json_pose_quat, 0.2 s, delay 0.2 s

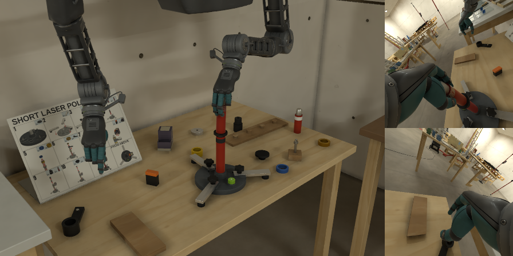R 133 -533 213, 0 0 -100, 83 -56 0, 29, tips 15 16 124, 15 77 126, 6 43 74, -10 40 66. L 175 -108 274, 0 0 -100, -49 87 0, 24, tips 15 -26 124, 24 -65 125, 7 -64 126, -10 -43 56. Base. Camera 1107 -971 805, -71 56 -42, 63 78 -2
{"right": {"position": [0.133, -0.533, 0.213], "rotation": [0.001, -0.883, -0.470, 0.001], "gripper": 0.029, "thumb": [0.015, 0.016, 0.124], "index": [0.015, 0.077, 0.126], "middle": [0.006, 0.043, 0.074], "ring": [-0.010, 0.040, 0.066]}, "left": {"position": [0.175, -0.108, 0.274], "rotation": [0.000, 0.255, -0.967, 0.000], "gripper": 0.024, "thumb": [0.015, -0.026, 0.124], "index": [0.024, -0.065, 0.125], "middle": [0.007, -0.064, 0.126], "ring": [-0.010, -0.043, 0.056]}, "base": [0.000, 0.000, 0.000]}

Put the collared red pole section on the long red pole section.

{"right": {"index": [0.015, 0.077, 0.125], "ring": [-0.010, 0.040, 0.065]}, "left": {"position": [0.175, -0.108, 0.267], "gripper": 0.009, "thumb": [0.017, -0.046, 0.118], "index": [0.022, -0.056, 0.122], "middle": [0.006, -0.054, 0.122]}}
